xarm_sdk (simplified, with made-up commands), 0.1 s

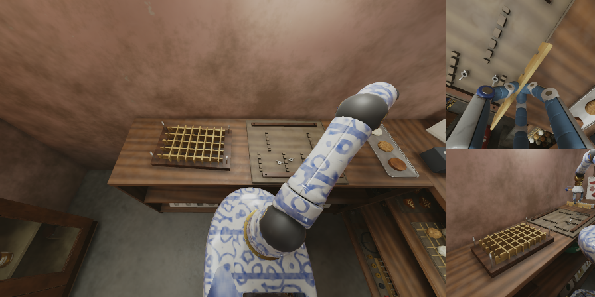R 474 -429 102, 0 0 -100, 0 -100 0, 0, tips 0 -11 146, 4 5 145, -5 5 145. Base. Head 0 57. Camera 10 150 728, 54 0 -84, 0 -100 0
arm.set_servo_cartesian([474.1, -429.3, 101.9, 179.8, -0.1, -0.2])
arm.set_gripper_position(0)
arm.move_thumb(0.0, -10.8, 145.6)
arm.move_index(4.1, 4.5, 145.4)
arm.move_middle(-5.4, 4.6, 145.1)
base.move(0.0, 0.0, 0.0)
head.move(0.1, 57.3)

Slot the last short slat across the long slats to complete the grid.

arm.set_servo_cartesian([476.0, -386.4, 137.6, 179.9, 0.0, -0.2])
arm.set_gripper_position(264)
arm.move_thumb(0.0, 21.5, 121.4)
arm.move_index(-30.6, -17.8, 106.5)
arm.move_middle(29.4, -17.3, 106.9)
head.move(0.2, 57.2)
